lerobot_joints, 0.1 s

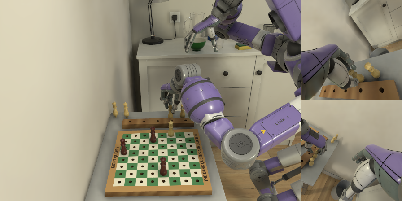R joints 132 49 -48 129 -97 115 -109, 438 -159 249, 0 0 -100, 100 0 0, 96, tips 15 -12 123, 21 106 124, 4 106 125, -13 107 122. L joints 98 30 -52 106 64 -76 2, 554 2 62, 11 -4 -99, -50 86 -9, 21, tips 15 -28 124, 24 -65 125, 6 -64 126, -10 -40 66. Torso joints 254. Base. Camera 500 913 581, 13 -87 -47, -99 -12 -4
{"right_j1.pos": 131.8, "right_j2.pos": 48.6, "right_j3.pos": -48.5, "right_j4.pos": 129.0, "right_j5.pos": -96.7, "right_j6.pos": 115.2, "right_j7.pos": -108.7, "right_grip.pos": 100, "right_thumb_x.pos": 14.9, "right_thumb_y.pos": -12.0, "right_thumb_z.pos": 123.1, "right_index_x.pos": 21.1, "right_index_y.pos": 105.6, "right_index_z.pos": 124.2, "right_middle_x.pos": 3.9, "right_middle_y.pos": 106.2, "right_middle_z.pos": 125.3, "right_ring_x.pos": -12.6, "right_ring_y.pos": 106.7, "right_ring_z.pos": 121.6, "left_j1.pos": 98.4, "left_j2.pos": 29.7, "left_j3.pos": -51.8, "left_j4.pos": 106.4, "left_j5.pos": 64.5, "left_j6.pos": -75.7, "left_j7.pos": 1.5, "left_grip.pos": 22, "left_thumb_x.pos": 15.0, "left_thumb_y.pos": -28.4, "left_thumb_z.pos": 124.4, "left_index_x.pos": 23.8, "left_index_y.pos": -65.4, "left_index_z.pos": 125.5, "left_middle_x.pos": 6.3, "left_middle_y.pos": -64.3, "left_middle_z.pos": 125.7, "left_ring_x.pos": -9.9, "left_ring_y.pos": -40.1, "left_ring_z.pos": 65.7, "t1.pos": 254.4, "forward.pos": 0.0, "left.pos": 0.0, "turn_left.pos": 0.0}

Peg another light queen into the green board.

{"right_j1.pos": 131.8, "right_j2.pos": 48.6, "right_j3.pos": -48.5, "right_j4.pos": 129.0, "right_j5.pos": -96.7, "right_j6.pos": 115.2, "right_j7.pos": -108.7, "right_grip.pos": 100, "right_thumb_x.pos": 14.9, "right_thumb_y.pos": -11.9, "right_thumb_z.pos": 123.1, "right_index_x.pos": 21.1, "right_index_y.pos": 105.6, "right_index_z.pos": 124.3, "right_middle_x.pos": 3.9, "right_middle_y.pos": 106.2, "right_middle_z.pos": 125.3, "right_ring_x.pos": -12.6, "right_ring_y.pos": 106.7, "right_ring_z.pos": 121.6, "left_j1.pos": 98.4, "left_j2.pos": 29.7, "left_j3.pos": -51.8, "left_j4.pos": 106.4, "left_j5.pos": 64.5, "left_j6.pos": -75.7, "left_j7.pos": 1.5, "left_grip.pos": 13, "left_thumb_x.pos": 15.0, "left_thumb_y.pos": -32.4, "left_thumb_z.pos": 124.4, "left_index_x.pos": 23.8, "left_index_y.pos": -60.4, "left_index_z.pos": 125.5, "left_middle_x.pos": 6.3, "left_middle_y.pos": -58.3, "left_middle_z.pos": 125.7, "left_ring_x.pos": -9.9, "left_ring_y.pos": -40.4, "left_ring_z.pos": 65.1, "t1.pos": 254.4, "forward.pos": -0.3, "left.pos": 0.0, "turn_left.pos": 0.0}
